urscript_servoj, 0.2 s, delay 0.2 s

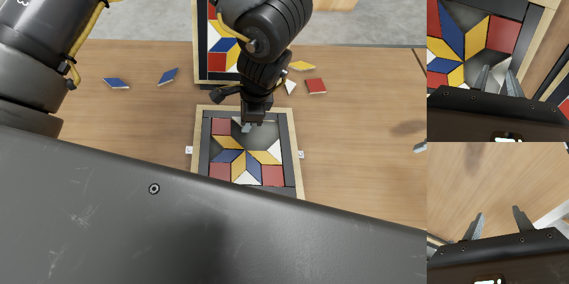R joints 128 70 -127 126 -82 10 -14, 380 -450 88, 0 1 -100, -39 -92 0, 62. L joints 106 -3 -107 113 -68 8 127, 390 -7 45, 0 0 -100, 98 20 0, 37. Torso joints 682. Base. Head 14 66. Camera 108 14 508, 39 10 -91, 24 -97 0
servoj([2.2314, 1.2153, -2.2199, 2.2043, -1.4237, 0.1674, -0.2410]) # right
rq_move(111) # right
servoj([1.8435, -0.0548, -1.8662, 1.9752, -1.1813, 0.1324, 2.2158]) # left
rq_move(169) # left
set_torso([0.682])
set_base([0.000, 0.000, 0.0000])
set_head([0.2459, 1.1526])

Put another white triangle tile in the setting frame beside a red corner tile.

servoj([1.8350, -0.0566, -1.8728, 1.9661, -1.1799, 0.1257, 2.2118]) # left
rq_move(177) # left
set_base([0.000, 0.000, -0.0002])
